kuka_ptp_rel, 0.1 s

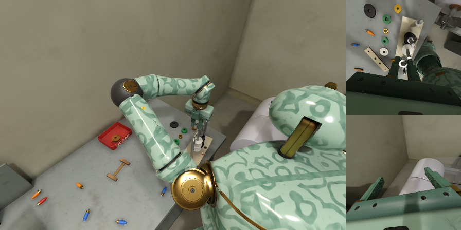R joints 26 4 13 144 147 107 144, 520 -342 1007, 92 -20 -34, -21 -98 2, 110. L joints -39 145 63 120 -90 88 10, 423 142 1000, 0 1 -100, -60 -80 -1, 21. Torso joints 241. Base. Camera -115 312 1594, 72 -8 -69, -11 -99 1

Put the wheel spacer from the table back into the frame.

L: PTP_REL {A1 -0.04, A2 0.56, A3 0.23, A4 -0.08, A5 0.23, A6 -0.16, A7 0.50}
L: GRIP(0.0)
